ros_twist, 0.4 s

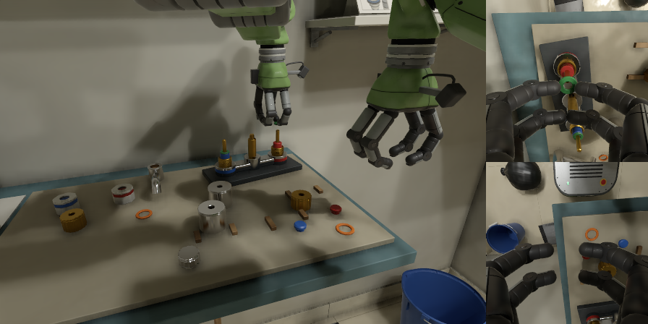R 324 -140 137, 0 0 -100, 0 100 0, 26, tips 19 -21 131, 18 21 131, -18 21 130, -18 -21 130. L 620 -42 126, 0 0 -100, -100 0 0, 14, tips 18 16 131, 18 -15 130, -18 -8 127, -18 8 127. Base. Camera -35 187 336, 89 -21 -41, -24 -97 -3

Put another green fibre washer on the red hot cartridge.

right_twist: {linear: {x: 0.000, y: 0.000, z: 0.000}, angular: {x: 0.00, y: 0.00, z: 0.00}}
right_gripper: {position: 0.026}
right_thumb: {thumb_x: 0.000, thumb_y: 0.000, thumb_z: 0.000}
right_index: {index_x: 0.000, index_y: 0.000, index_z: 0.000}
right_middle: {middle_x: 0.000, middle_y: 0.000, middle_z: 0.000}
right_ring: {ring_x: 0.000, ring_y: 0.000, ring_z: 0.000}
left_twist: {linear: {x: 0.001, y: 0.001, z: -0.021}, angular: {x: 0.00, y: 0.00, z: 0.00}}
left_gripper: {position: 0.001}
left_thumb: {thumb_x: 0.000, thumb_y: 0.000, thumb_z: 0.000}
left_index: {index_x: 0.000, index_y: 0.000, index_z: 0.000}
left_middle: {middle_x: 0.000, middle_y: 0.000, middle_z: 0.000}
left_ring: {ring_x: 0.000, ring_y: 0.000, ring_z: 0.000}
cmd_vel: {linear: {x: 0.000, y: 0.000}, angular: {z: 0.000}}
